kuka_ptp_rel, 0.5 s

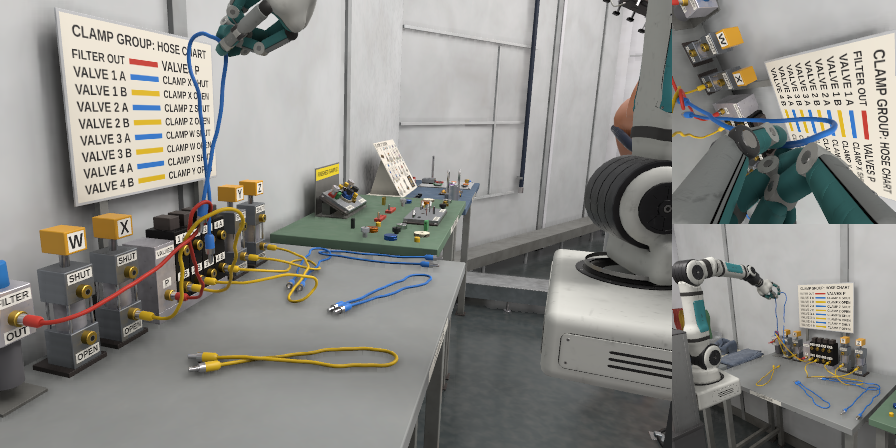R joints -21 -10 105 -21 32 98, 626 165 486, 81 10 -57, 30 -92 26, 14, tips 0 -10 148, -20 7 93, 16 21 147, -5 8 146, 12 4 124. Torso joints 670. Base. Camera 159 806 393, 40 -89 -22, -91 -41 1

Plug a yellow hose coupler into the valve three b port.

PTP_REL {A1 1.83, A2 0.91, A3 -2.12, A4 2.03, A5 0.19, A6 -2.43}
GRIP(0.0)
